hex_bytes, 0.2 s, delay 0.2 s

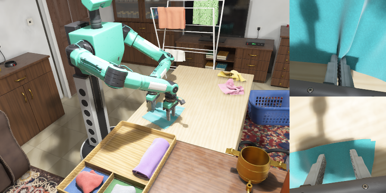R 109 842 1170, 0 100 0, -60 0 -80, 46. L 4 874 1324, 0 100 0, -50 0 -87, 4. Base. Camera 1668, -3 51 86, 100 7 0

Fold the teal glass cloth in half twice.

81373D8078008008008C9800800800800800800FDF800800800
